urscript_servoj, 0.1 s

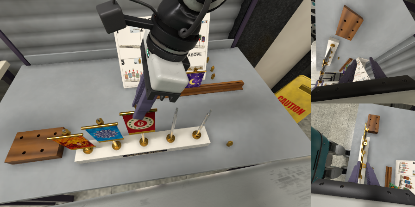R joints 125 31 -108 123 -62 56 -4, 330 -4 264, 1 34 -94, 100 -3 0, 22. L joints 84 93 -78 97 123 -68 -51, 462 411 263, 42 -53 -74, 78 62 0, 51. Torso joints 354. Base. Head -10 55. Camera 141 -12 552, 56 -10 -82, -17 -99 0
servoj([2.1811, 0.5347, -1.8778, 2.1444, -1.0828, 0.9781, -0.0778]) # right
rq_move(211) # right
servoj([1.4676, 1.6174, -1.3567, 1.6980, 2.1474, -1.1878, -0.8957]) # left
rq_move(154) # left
set_torso([0.354])
set_base([0.000, 0.000, 0.0000])
set_head([-0.1724, 0.9603])

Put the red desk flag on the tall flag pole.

rq_move(151) # right
